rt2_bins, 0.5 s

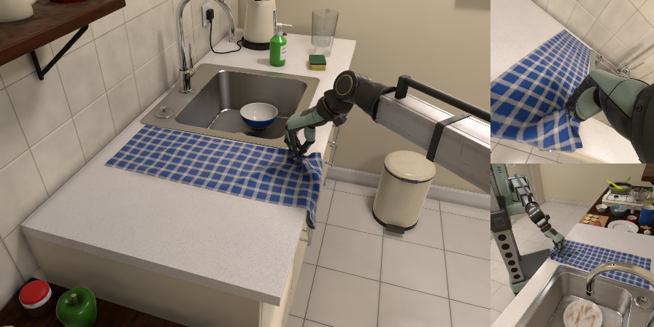R 168 -726 962, 1 -1 -100, 65 -76 2, 0, tips 15 39 123, 21 49 125, 8 50 125, -13 47 122. Camera 680 -18 1564, -36 -72 -60, -89 45 0

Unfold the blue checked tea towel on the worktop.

0 137 131 131 128 128 125 255 128 128 128 128 128 128 128 128 128 128 128 128
